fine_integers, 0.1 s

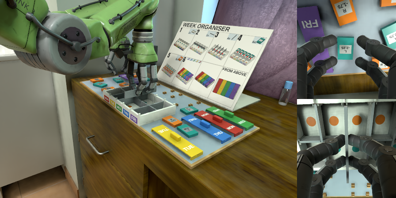R 448 -33 75, 1 0 -100, 1 100 0, 0, tips 18 -6 146, 18 7 146, -18 7 146, -18 -6 146. L 517 230 65, 0 -1 -100, -99 13 0, 27, tips 19 22 147, 18 -22 147, -18 -22 147, -18 22 146. Base. Camera 81 -541 309, 57 73 -39, 80 -60 4
44784,-3311,7502,147,31335,-42,0,1826,-599,14597,1842,742,14578,-1842,742,14598,-1842,-600,14629,51714,23032,6480,20688,-23584,121,2743,1852,2176,14680,1842,-2167,14677,-1842,-2202,14677,-1842,2214,14636,0,0,0

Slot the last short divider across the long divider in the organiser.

44787,-3279,7518,95,31387,-78,0,1826,1683,13182,1842,-2415,12486,-1842,-2574,12373,-1842,2695,12388,51703,23032,6492,20691,-23587,128,2761,1852,2184,14679,1842,-2238,14676,-1842,-2213,14672,-1842,2225,14631,-3,10,-1
